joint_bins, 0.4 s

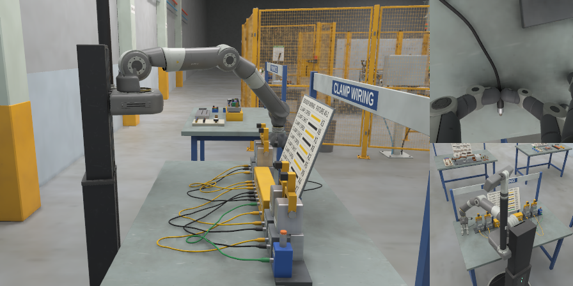R joints -8 80 11 56 -28 53 -148, 727 157 857, -1 1 -100, -90 44 2, 0, tips 0 -14 158, 30 112 167, 0 8 160, -30 113 167. Torso joints 973. Base. Camera 60 -1640 1409, 19 96 -22, 98 -19 0

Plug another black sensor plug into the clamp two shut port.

129 116 129 138 128 130 129 0 128 128 128 128 128 128 128 128 128 128 129 127 128 128 128 128
